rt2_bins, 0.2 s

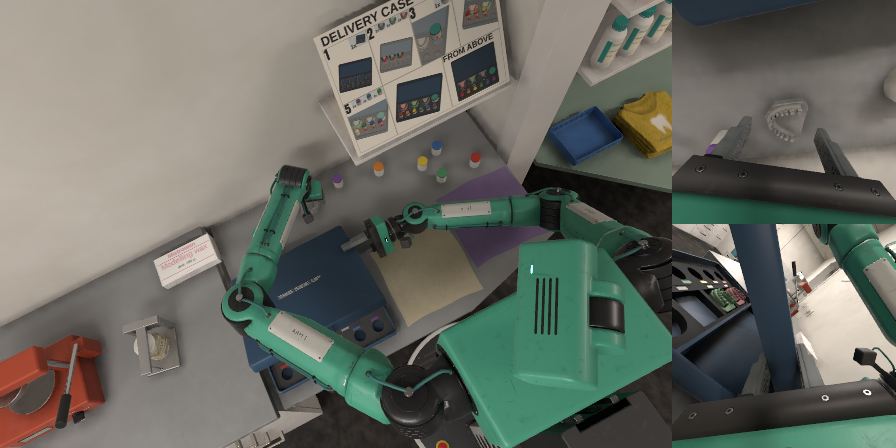R 498 211 110, 1 100 0, 49 0 87, 32. L 714 246 64, 13 -5 -99, 34 94 0, 80. Base. Camera 56 272 1365, 39 -5 -92, -43 -89 -14

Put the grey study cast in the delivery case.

0 128 128 128 128 128 128 188 130 128 120 129 131 128 70 128 128 128
